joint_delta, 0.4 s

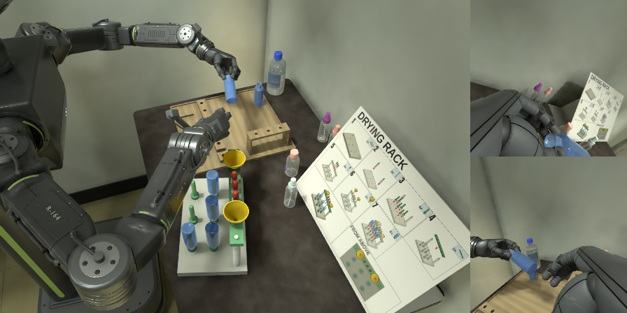R joints 83 62 -88 122 78 -22 66, 482 -62 228, -10 78 -61, 96 24 15, 46, tips 12 10 105, 20 68 106, 5 69 105, -8 34 55, -18 33 50. L joints 48 52 -48 95 112 -34 43, 580 130 209, -8 -97 -22, -98 5 17, 12, tips 13 -26 104, 20 -49 105, 6 -52 105, -8 -36 49, -18 -34 44. Torso joints 642. Base. Camera 383 -762 875, 15 65 -75, 97 -24 -1

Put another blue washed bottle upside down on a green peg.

R353380639471159434904501t500499500i500500500r500499499l500500500 L346477613532678552389488t501493498i499504499m499503499r500500500l500500500 T499 B500500500
